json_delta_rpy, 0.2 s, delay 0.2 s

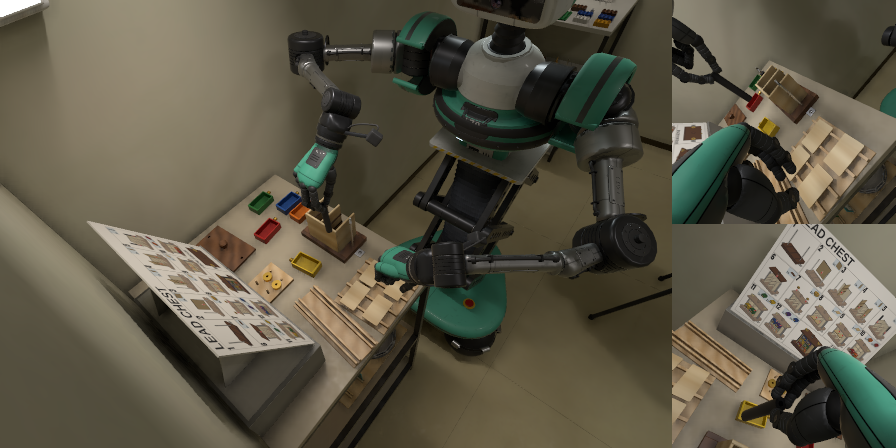R 504 -148 1053, 0 1 -100, 100 0 0, 7, tips 15 36 124, 24 59 125, 6 57 125, -10 43 56, -22 42 51. L 520 79 964, 9 -2 -100, 21 98 0, 13, tips 15 -33 124, 24 -61 125, 7 -61 125, -10 -40 66, -21 -39 60. Base. Camera 862 297 1672, -41 -48 -78, -67 74 -9

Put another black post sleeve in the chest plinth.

{"right": {"position": {"x": -22.5, "y": 3.2, "z": -2.7}, "rotation": {"roll": 0.1, "pitch": -0.1, "yaw": 4.1}, "grip": 0.00}}
